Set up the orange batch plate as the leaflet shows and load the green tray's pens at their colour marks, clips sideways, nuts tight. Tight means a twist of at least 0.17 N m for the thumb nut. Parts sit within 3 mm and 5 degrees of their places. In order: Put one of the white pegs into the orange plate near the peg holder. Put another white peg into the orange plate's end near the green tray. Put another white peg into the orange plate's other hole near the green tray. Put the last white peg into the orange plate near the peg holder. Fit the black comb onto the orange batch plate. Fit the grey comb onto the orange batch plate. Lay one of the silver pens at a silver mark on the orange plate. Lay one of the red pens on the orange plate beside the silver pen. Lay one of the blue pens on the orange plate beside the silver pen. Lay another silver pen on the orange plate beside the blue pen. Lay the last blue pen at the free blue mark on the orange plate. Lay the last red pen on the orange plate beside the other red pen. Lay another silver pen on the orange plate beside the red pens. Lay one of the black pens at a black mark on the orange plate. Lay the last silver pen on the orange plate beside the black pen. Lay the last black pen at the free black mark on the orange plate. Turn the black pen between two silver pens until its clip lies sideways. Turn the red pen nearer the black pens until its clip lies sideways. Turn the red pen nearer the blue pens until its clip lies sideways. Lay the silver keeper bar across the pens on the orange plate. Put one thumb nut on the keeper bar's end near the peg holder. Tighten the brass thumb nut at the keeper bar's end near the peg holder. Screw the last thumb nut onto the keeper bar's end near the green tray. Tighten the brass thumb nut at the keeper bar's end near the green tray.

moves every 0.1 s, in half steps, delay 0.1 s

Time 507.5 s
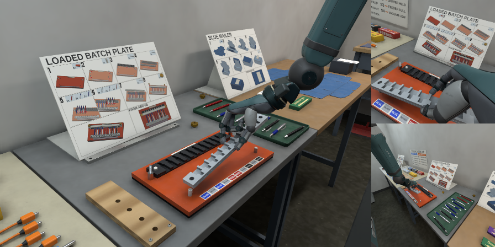C524 R532586414472589464424503565014t516528624i516569625m506545563e603459411

R495498496
hold
hold
R504508502
R505514504
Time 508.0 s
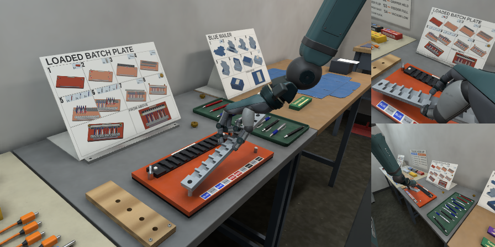C524 R531586413473589464424503565014t516528624i516569625m506545563e603459411

R504510502499500498500
R503504501
R501500502500500500500
hold
R500500500
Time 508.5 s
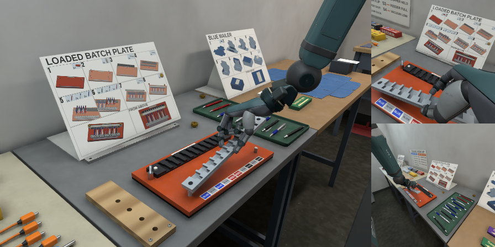C524 R532588414473589464424503565014t516528624i516569625m506545563e602460411

R499502498499500498500
R499506498
R500508500
R500508500
R500508500
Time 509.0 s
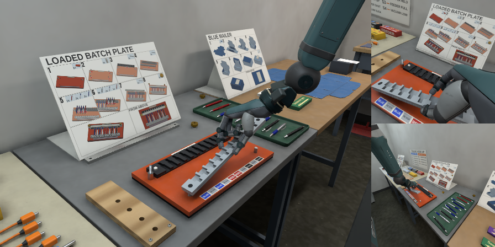C524 R532590414474590464424504565014t516528624i516569625m506545563e601461411

R500508500
hold
hold
hold
R503504501
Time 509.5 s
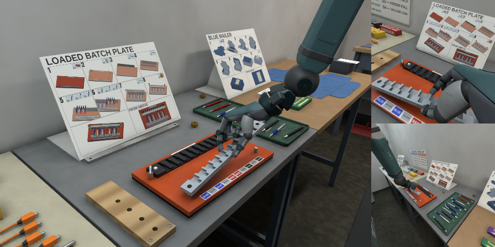C524 R531591414474590464424504565014t516528624i516569625m506545563e600462412

R504508502
R506510503501500502500
R506508503
R503508505500502500500
R499508505
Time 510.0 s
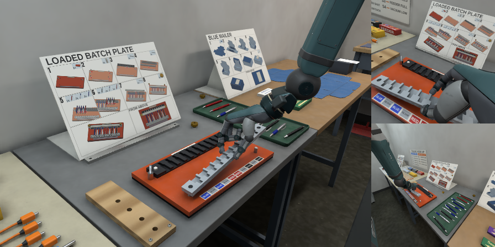C524 R533593414473590464424503565014t516528624i516569625m506545563e598463412

R498508501
R499508498t503535485
R502508499
R504508500
R505508501
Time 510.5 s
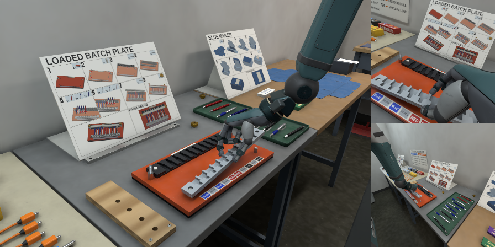C524 R532596415473589464425503566014t515528624i516569625m506545563e597465413

R504508502
R500508504
R499508503
R500508500
R502508499
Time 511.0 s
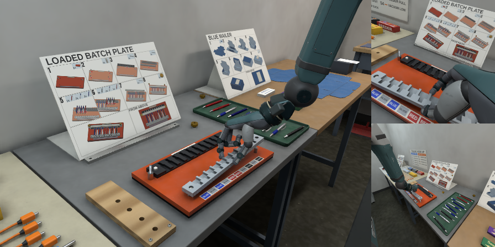C524 R533598415473590465425503566014t514528624i516569625m506545563e595467413

hold
hold
hold
R499508498498502501500
R501516497
